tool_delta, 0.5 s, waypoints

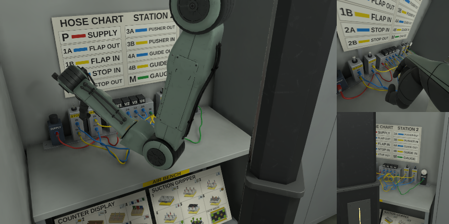R -285 525 977, -27 94 21, 62 0 79, 12, tips 22 34 128, 23 79 131, 8 53 90, -13 48 79. Base. Camera 733, 0 46 89, 100 0 0

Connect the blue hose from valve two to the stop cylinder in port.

R459490449506501483501t500500500i500500500m500500500r500500500 B500500500
